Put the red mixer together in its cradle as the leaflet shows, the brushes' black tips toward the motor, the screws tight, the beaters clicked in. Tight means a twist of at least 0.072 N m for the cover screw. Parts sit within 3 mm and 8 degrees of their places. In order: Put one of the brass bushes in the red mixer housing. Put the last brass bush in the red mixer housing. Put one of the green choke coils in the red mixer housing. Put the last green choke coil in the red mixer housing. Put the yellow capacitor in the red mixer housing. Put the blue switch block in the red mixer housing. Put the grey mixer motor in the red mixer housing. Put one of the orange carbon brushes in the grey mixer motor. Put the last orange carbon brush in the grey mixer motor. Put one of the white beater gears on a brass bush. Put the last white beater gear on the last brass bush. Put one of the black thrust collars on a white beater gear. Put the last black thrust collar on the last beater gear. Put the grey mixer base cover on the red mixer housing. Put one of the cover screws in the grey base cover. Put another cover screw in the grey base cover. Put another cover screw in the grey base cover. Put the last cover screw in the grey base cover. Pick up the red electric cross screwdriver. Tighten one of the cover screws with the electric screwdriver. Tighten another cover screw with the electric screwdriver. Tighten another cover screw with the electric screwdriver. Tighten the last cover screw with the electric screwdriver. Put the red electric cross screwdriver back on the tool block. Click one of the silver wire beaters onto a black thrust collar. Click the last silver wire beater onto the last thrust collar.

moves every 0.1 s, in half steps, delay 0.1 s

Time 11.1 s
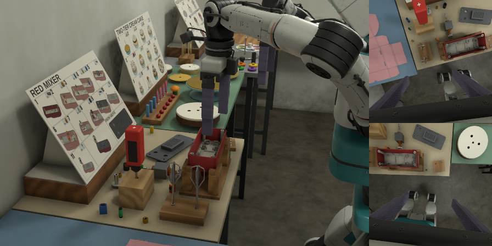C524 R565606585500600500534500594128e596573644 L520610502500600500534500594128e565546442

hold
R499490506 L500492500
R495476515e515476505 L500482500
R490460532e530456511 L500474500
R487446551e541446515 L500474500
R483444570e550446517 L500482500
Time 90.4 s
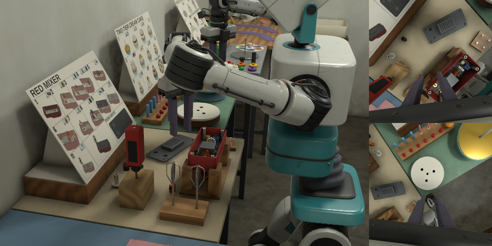C524 R531624648500600500580500560030e594575684 L497639546500600500570500572034e504565471

L481540444500432500497e513508453
L488560439500444500500e511522449
L494580444500460500500e506532456
L496592458
L497588474
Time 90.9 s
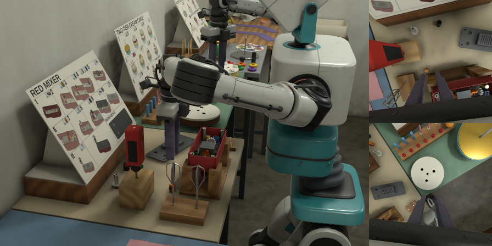C524 R531624648500600500580500560030e594575685 L493653533500600500527500596031e506569460

L500570488500500500500
L500544498
L500520502
L500504500
hold
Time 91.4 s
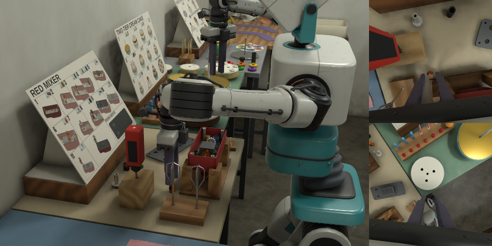C524 R531624648500600500580500560030e594575685 L493669529500600500525500597031e504577459

hold
L500508500500506500500
L500516498500510500500
L500524498
L498526500
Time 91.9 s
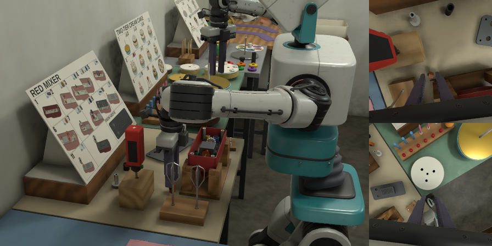C524 R531624648500600500580500560030e594575684 L493671529500600500529500596031e504578459

L500522500
L500514500
L500506500e499498504
Le500492502
hold
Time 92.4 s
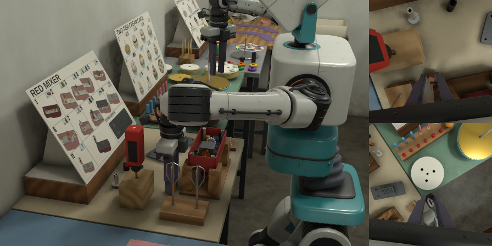C524 R531624648500600500580500560030e594575684 L492675529500600500529500596031e503580460

L500500500498500500469
hold
hold
hold
hold
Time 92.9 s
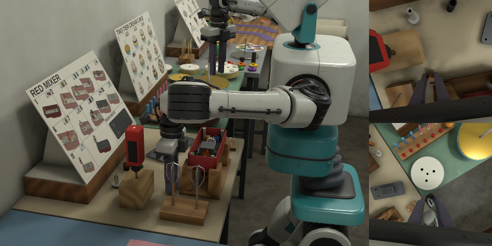C524 R531624648500600500580500560030e594575684 L492675529500600499529500596021e503579460

hold
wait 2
L500476500
L500450500502502500500
L502422500
L502400500500502500500
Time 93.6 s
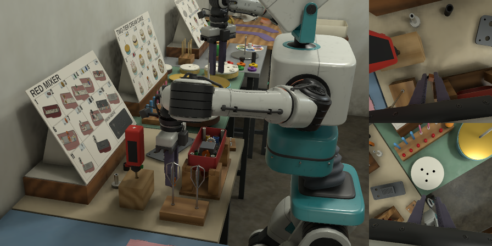C524 R531624648500600500580500560030e594575684 L492668529500600500530500595021e504577459

L505388503e519450494
L510392508e519448503
L518414519500502498500
L526438530500504498500
L533464545
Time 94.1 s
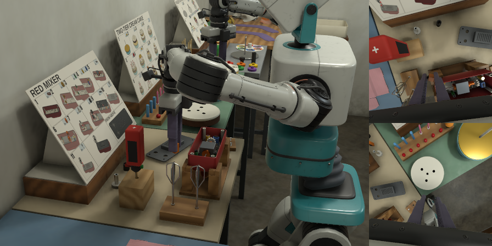C524 R531624648500600500580500560030e594575685 L495641532500600501532499595021e509565457

L535484558500502500500
L521494567500502500500
L496500566500502500500e482488566
L468504559e484496558
L448508550502502500500
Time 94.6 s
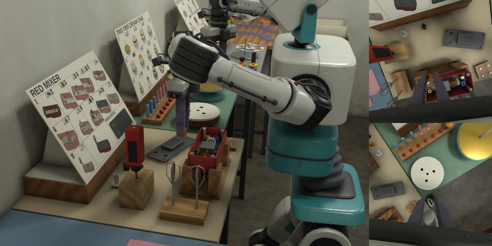C524 R531624648500600500580500560030e594575684 L498638549500600499534501594021e505560475

L444522537
L452542523500502502500
L468570512500504502500
L481594506e483542516
L488606502502502502500e484544511
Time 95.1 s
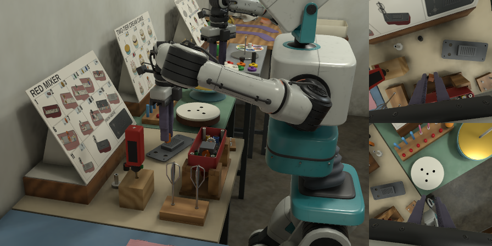C524 R531624648500600500580500560030e594575684 L487653555501600499536500593021e500569483

L496604501e486544511
L500582500
L500554502
L500526500
hold
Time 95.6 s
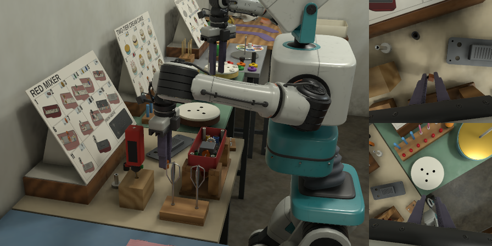C524 R531624648500600500580500560030e594575685 L487672556500600500537500593021e497578486

L500500500
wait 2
L500500500
L498502500
L498504500
L500506500
L502508500
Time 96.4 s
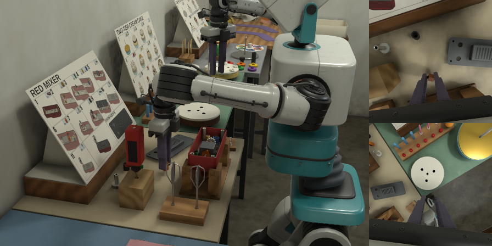C524 R531624648500600500580500560030e594575684 L486672556500600500537500593021e497578486

L502508500
L500508500
L500508500
L500510500
L500508500
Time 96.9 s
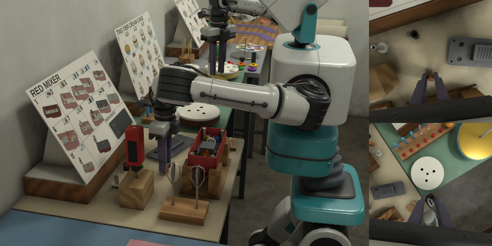C524 R531624648500600500580500560030e594575685 L487674556500600500537500593021e496580486

L500506500
hold
hold
L500500500
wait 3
L500500500500500500514
L500500500500500500512
hold
hold
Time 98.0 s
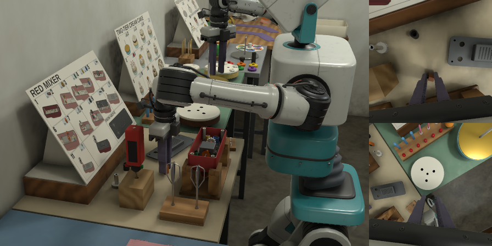C524 R531624648500600500580500560030e594575684 L487675556500600500537500593022e496580486

hold
hold
L500500500500496500500
L500496500498484500500
L500492500498468500500
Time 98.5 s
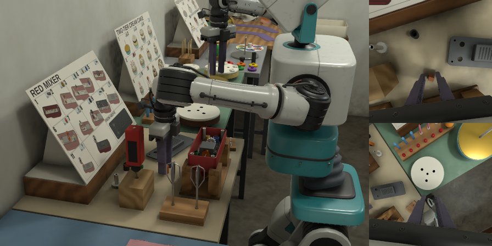C524 R531624648500600500580500560030e594575684 L487675556500600500534500594033e496580487

L500490500500452500500
L500488500500440500500
L500488500500432500500e504482499
L500488500500428500503e504480501
L500488500500428500500e504482501
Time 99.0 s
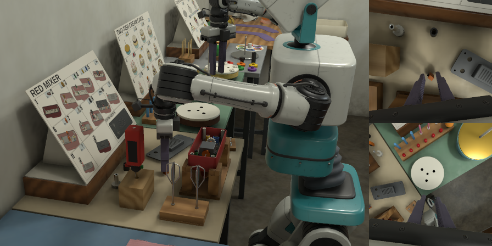C524 R531624648500600500580500560030e594575685 L487672556500600500482500598033e497576487

L500488500500430500500e504484501
L500488502500434500500e504484499
L502486502500446500495
L505480503500466500500
L507484505500482500500
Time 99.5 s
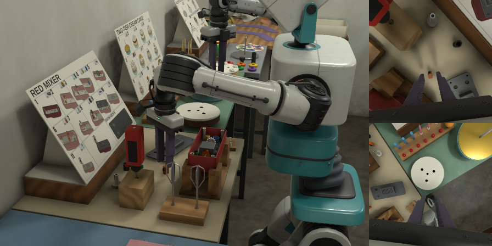C524 R531624648500600500580500560030e594575685 L487669556500600500434500575036e498573487

L505500505500494500505
L505510503
L502510502500500500500
hold
L500500500
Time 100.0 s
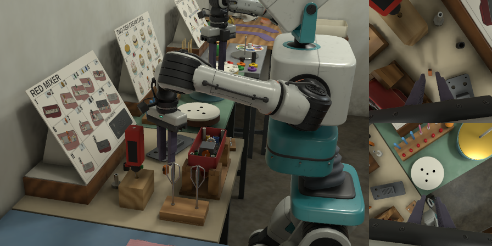C524 R531624648500600500580500560030e594575684 L488668557500600500428500569031e498572488

hold
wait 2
L500510500500502500500
L500520498
L500524498502502500500
L500520500
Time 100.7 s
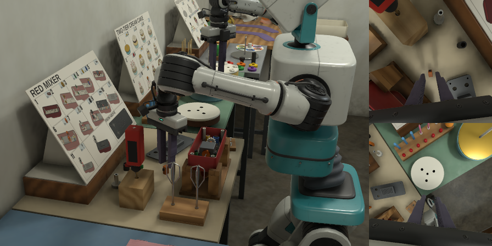C524 R531624648500600500580500560030e594575685 L488671557500600500428500570031e498574488

L500512500
hold
hold
L500500500500500500469
hold
hold
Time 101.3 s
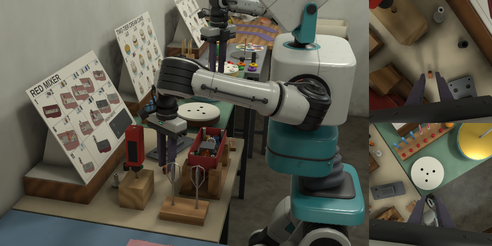C524 R531624648500600500580500560030e594575685 L488673557500600500429500570030e497575488

hold
hold
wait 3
L500476500500504500500
L502448500500508500500
L508418500498522500500e514456489
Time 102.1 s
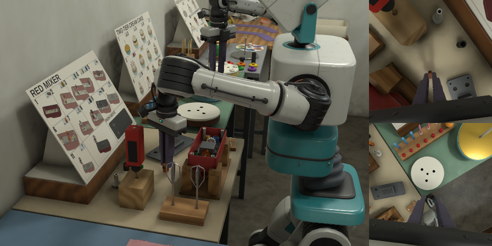C524 R531624648500600500580500560030e594575684 L488670557500600501430499572011e498575488

L518398501498538500500e518448486
L533390502500552498500e519450484
L551396503500560498500
L570416503498562500500
L586440504498562500500
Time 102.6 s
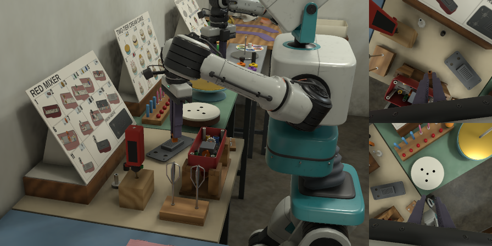C524 R531624648500600500580500560030e594575685 L499641557499600500472499596011e503560483

L601470505498560498500
L607496506500558498500e506488519
L598518504500546498500e501494524
L580530503500532498500e497502527
L549536503500520498500e494508523
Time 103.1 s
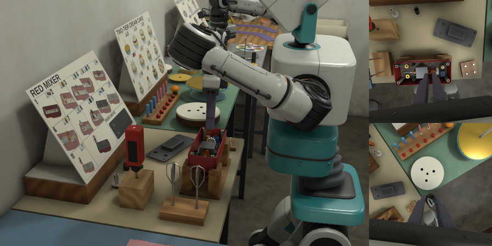C524 R531624648500600500580500560030e594575685 L523639558499600500517500599011e504557487

L523538502500510498500
L508524500
hold
hold
L500500500
L498502500
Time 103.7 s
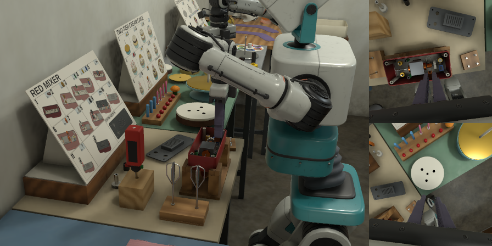C524 R531624648500600500580500560030e594575685 L528645559500600500523500597011e503559491

hold
L500504498
L500508498
L500510500
L500510502
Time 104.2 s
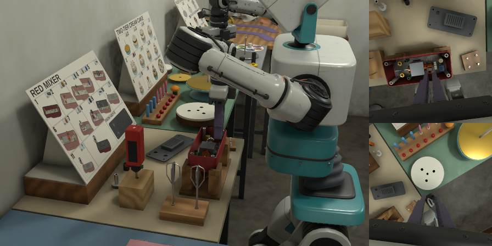C524 R531624648500600500580500560030e594575684 L528647559500600500523500597011e503560491

L500512500
L500512500502502500500
L500510500
L500510500500500500500
L500510500
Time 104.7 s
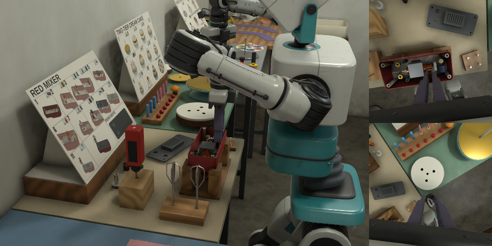C524 R531624648500600500580500560030e594575684 L528650559500600500524500597011e502561491

L500510500
L500512500
L500512500
L500510500
L500510500
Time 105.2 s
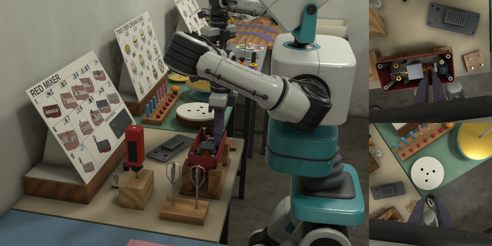C524 R531624648500600500580500560030e594575685 L528653559500600500524500597011e501563492

hold
hold
L500500500
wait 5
L500500500500500500514
L500500500500500500504
hold
hold
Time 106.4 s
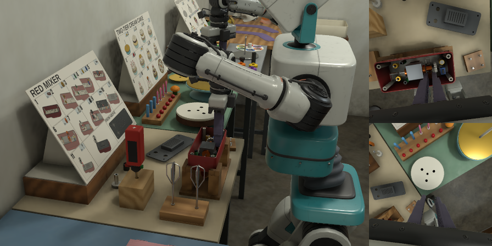C524 R531624648500600500580500560030e594575684 L528653559500600500524500597015e501563492

R489504498500502500500 L500490500
R471510495498508498500 L500470500
R443518490495518497500 L497454496
R418528485491530496500 L497446493
R403534482489542494500 L487448474
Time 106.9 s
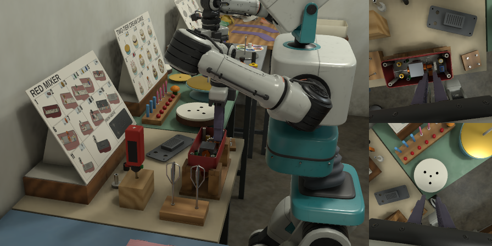C524 R520628646502600497587500549030e584571682 L527645558500600500524500597015e503560489

R394536479485552495500e419484472 L475452446
R390536478483560497504e423492470 L465456421500500500504
R388536478482566499500e430508473 L456462405
R386540479478570502500e438516475 L452468397498500498509
R386538479477572506500 L451472393
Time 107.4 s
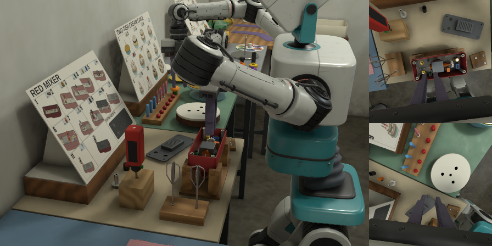C524 R490638640500598479600499495033e563571674 L518633537500600501524499597024e509561462

R386538481479572508500 L451474391498500500505
R384538481479572510500 L451478391
R383540483480572514500 L449480390e559536414
R383542485483570516500 L449482390e560534428
R384544487485564517500 L449482394
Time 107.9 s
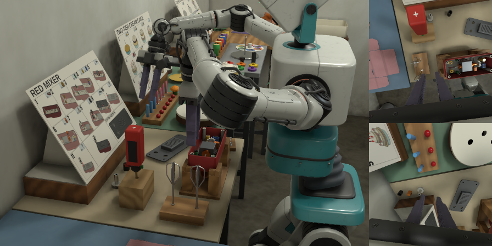C524 R463648635477592469579499439034e553577669 L506628510500600501524499597029e521569439

R386548487489558516503 L452484395
R396552489491550516500 L459488412498500500504
R413552492494540513500e455526458 L469492435
R438548497496526511500e463524464 L480496461496500501500
R465542498499514506495e482524479 L491498483496500501497
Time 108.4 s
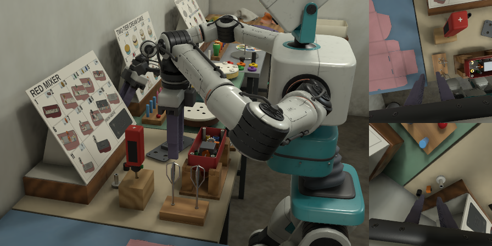C524 R436661632454586477545500411037e540585659 L496624488500600501524499597033e534579427

R486532501e494518491 L497500496
R496514501500502502500
R500502500500502502505
R500498500
hold
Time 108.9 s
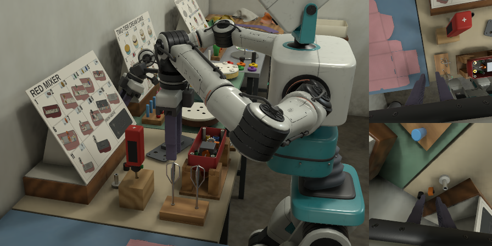C524 R433666632451585479541500409032e538588656 L495624487500600500524500597030e534579427

hold
hold
R502508500
R502518500
R502528500
R500530500498498500500
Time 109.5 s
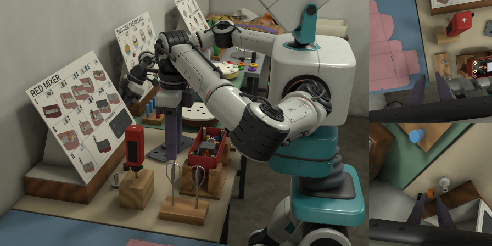C524 R434670632451585479541500409032e538590656 L495624487500600500524500597030e534579427

R500524500
R500514500500500500500
R500508498
hold
hold
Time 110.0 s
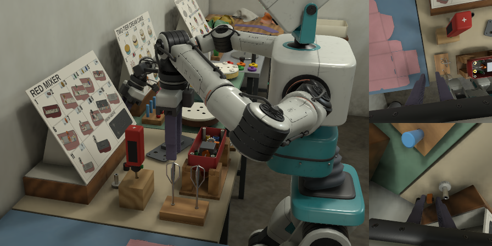C524 R434674632452585478541500409032e537593655 L495624487500600500524500597030e534579427

R500498500500500500468
hold
hold
hold
hold
hold
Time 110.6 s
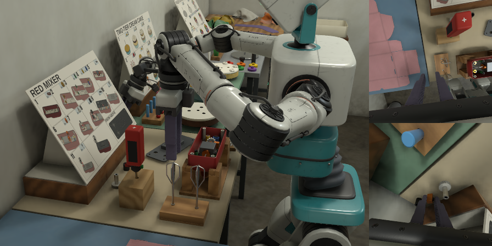C524 R434674632452585478541500409021e537593655 L495624487500600500524500597030e534579427

hold
hold
R500478500
R502456500500498500500
R510440500500496500500
R520438500500494500500
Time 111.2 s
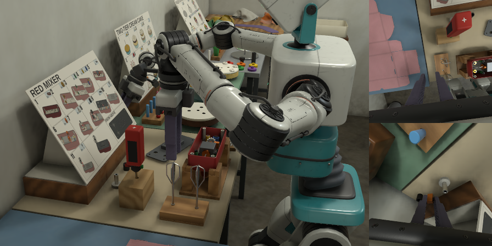C524 R434668632452585478542500409021e538590656 L495624487500600500524500597030e534579427

R543448502500494500500
R569464499500492498500
R595480496500488498500
R613488493500486498500e581470560
R620494488498484498500e586474555
